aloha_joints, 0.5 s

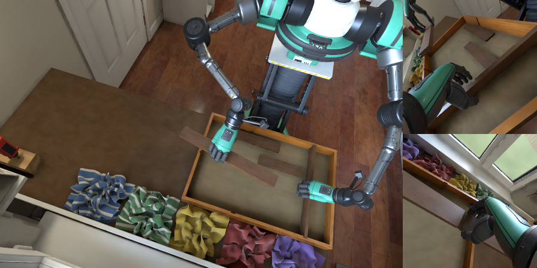R joints 61 55 -74 108 35 -69 69, 529 -208 888, 0 0 -100, 99 -17 0, 44, tips 15 16 124, 21 75 125, 4 75 125, -13 75 122, -28 71 109. L joints 65 27 -80 41 115 -75 -99, 523 182 774, -7 -1 -100, 20 98 -2, 48, tips 15 -15 125, 21 -79 125, 4 -78 125, -13 -78 121, -28 -77 109. Torso joints 299. Base. Camera 943 -235 1764, -47 -8 -88, -30 95 7
[1.137, 0.475, -1.391, 0.713, 2.014, -1.307, -1.730, 0.50, 0.015, -0.015, 0.125, 0.021, -0.079, 0.125, 0.004, -0.078, 0.125, -0.013, -0.078, 0.121, -0.028, -0.077, 0.109, 1.071, 0.953, -1.292, 1.877, 0.602, -1.196, 1.207, 0.46, 0.015, 0.016, 0.124, 0.021, 0.075, 0.125, 0.004, 0.075, 0.125, -0.013, 0.075, 0.122, -0.028, 0.071, 0.109, 0.299, 0.000, 0.000, 0.000]

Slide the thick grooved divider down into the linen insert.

[1.149, 0.517, -1.386, 0.793, 2.006, -1.308, -1.683, 0.53, 0.015, -0.014, 0.125, 0.021, -0.080, 0.125, 0.004, -0.080, 0.125, -0.013, -0.079, 0.121, -0.027, -0.081, 0.109, 1.071, 0.955, -1.291, 1.880, 0.603, -1.196, 1.207, 0.31, 0.015, 0.049, 0.115, 0.021, 0.058, 0.121, 0.005, 0.063, 0.122, -0.012, 0.070, 0.121, -0.028, 0.070, 0.109, 0.299, 0.000, 0.000, 0.000]
